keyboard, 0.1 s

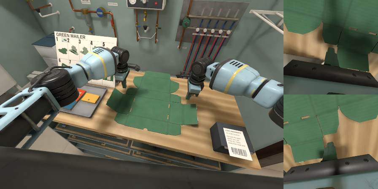R 264 511 429, 0 100 0, 23 0 97, 0. L -107 506 516, 0 100 0, -23 0 -97, 0. Base. Head 6 49. Camera 1413, 0 75 66, 100 0 0

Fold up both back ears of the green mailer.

R> a5 f12 w3 L> a4 f12 w1
